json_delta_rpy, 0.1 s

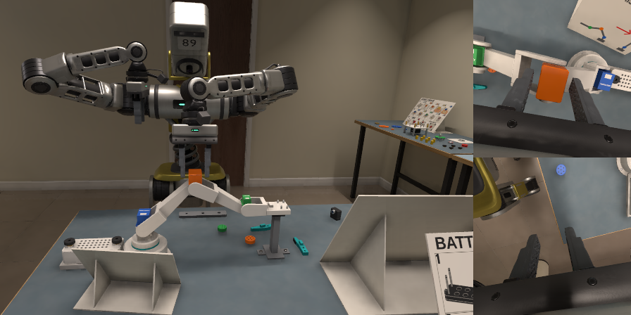R 208 -161 327, 0 0 -100, 100 -6 0, 35. L 505 14 244, 25 0 -97, 0 -100 0, 49. Base. Camera 1268 3 513, -95 14 -28, 14 99 4

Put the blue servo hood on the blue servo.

{"left": {"position": {"x": -1.4, "y": 1.0, "z": 3.6}}}
